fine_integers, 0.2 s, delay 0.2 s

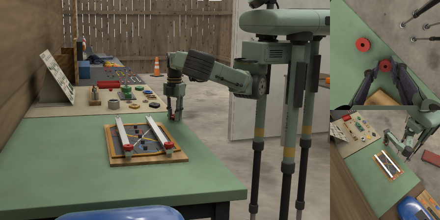R 504 -156 23, 0 0 -100, -71 71 0, 29. Base. Camera 864 1446 428, -19 -96 -22, -98 19 0
50444,-15600,2253,-12061,29003,6,2874,0,0,0

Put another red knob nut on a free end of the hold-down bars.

52515,-14108,8305,-14151,28033,-39,1917,5,1,0
